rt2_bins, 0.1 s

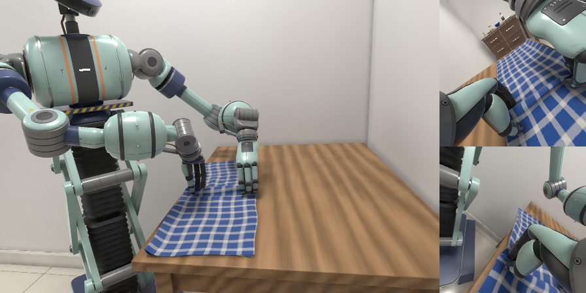R 375 201 765, 1 1 -100, -77 63 0, 0, tips 16 33 124, 21 47 125, 4 48 125, -13 47 122. L 481 320 766, -2 2 -100, -78 62 3, 39, tips 15 -20 125, 21 -74 125, 4 -73 125, -12 -74 122. Camera 1162 -198 1117, -81 53 -25, 56 83 -8

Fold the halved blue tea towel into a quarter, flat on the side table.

0 128 128 128 128 128 128 255 128 128 128 128 128 128 128 128 128 128 128 128 128 128 128 128 128 128 150 128 127 128 128 128 128 128 128 128 128 129 128
